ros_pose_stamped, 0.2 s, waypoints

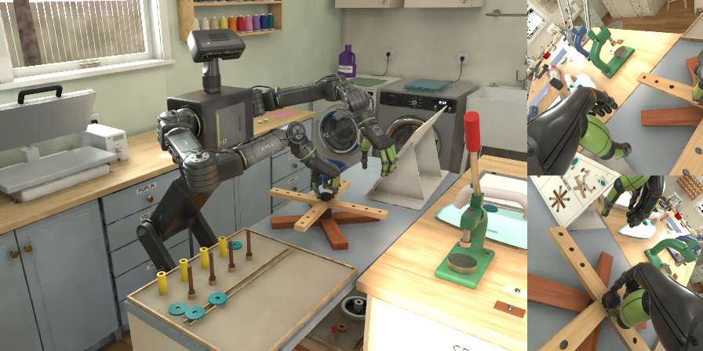R 506 -53 97, 0 0 -100, 87 50 0, 15, tips 11 26 125, 18 68 126, 6 43 70, -9 40 63, -21 39 57. L 601 92 154, 0 0 -100, -94 35 0, 65, tips 15 -7 125, 21 -86 125, 4 -86 126, -12 -87 122, -27 -89 109. Base. Camera 1088 -1209 663, -54 76 -36, 82 57 -2
right_pose: {position: {x: 0.5060, y: -0.0525, z: 0.0971}, orientation: {x: -0.501, y: -0.865, z: 0.001, w: 0.000}}
right_gripper: {position: 0.0145}
right_thumb: {thumb_x: 0.0115, thumb_y: 0.0263, thumb_z: 0.1245}
right_index: {index_x: 0.0182, index_y: 0.0683, index_z: 0.1257}
right_middle: {middle_x: 0.0063, middle_y: 0.0433, middle_z: 0.0704}
right_ring: {ring_x: -0.0095, ring_y: 0.0401, ring_z: 0.0629}
right_little: {little_x: -0.0213, little_y: 0.0393, little_z: 0.0567}
left_pose: {position: {x: 0.6007, y: 0.0921, z: 0.1542}, orientation: {x: -0.572, y: 0.821, z: 0.000, w: 0.000}}
left_gripper: {position: 0.0646}
left_thumb: {thumb_x: 0.0152, thumb_y: -0.0067, thumb_z: 0.1246}
left_index: {index_x: 0.0212, index_y: -0.0864, index_z: 0.1255}
left_middle: {middle_x: 0.0041, middle_y: -0.0862, middle_z: 0.1255}
left_ring: {ring_x: -0.0124, ring_y: -0.0866, ring_z: 0.1216}
left_little: {little_x: -0.0274, little_y: -0.0891, little_z: 0.1092}
base: {forward: 0.0000, left: 0.0000, turn_left: 0.000}

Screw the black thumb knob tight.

right_pose: {position: {x: 0.5054, y: -0.0526, z: 0.0974}, orientation: {x: -0.502, y: -0.865, z: 0.002, w: 0.000}}
right_gripper: {position: 0.0000}
right_thumb: {thumb_x: 0.0175, thumb_y: 0.0299, thumb_z: 0.1235}
right_index: {index_x: 0.0149, index_y: 0.0654, index_z: 0.1247}
right_middle: {middle_x: 0.0063, middle_y: 0.0433, middle_z: 0.0701}
right_ring: {ring_x: -0.0095, ring_y: 0.0399, ring_z: 0.0622}
right_little: {little_x: -0.0211, little_y: 0.0393, little_z: 0.0568}
left_pose: {position: {x: 0.6005, y: 0.0922, z: 0.1544}, orientation: {x: -0.572, y: 0.820, z: 0.001, w: 0.001}}
left_gripper: {position: 0.0649}
left_thumb: {thumb_x: 0.0153, thumb_y: -0.0062, thumb_z: 0.1247}
left_index: {index_x: 0.0212, index_y: -0.0869, index_z: 0.1256}
left_middle: {middle_x: 0.0042, middle_y: -0.0868, middle_z: 0.1249}
left_ring: {ring_x: -0.0124, ring_y: -0.0868, ring_z: 0.1216}
left_little: {little_x: -0.0280, little_y: -0.0896, little_z: 0.1089}
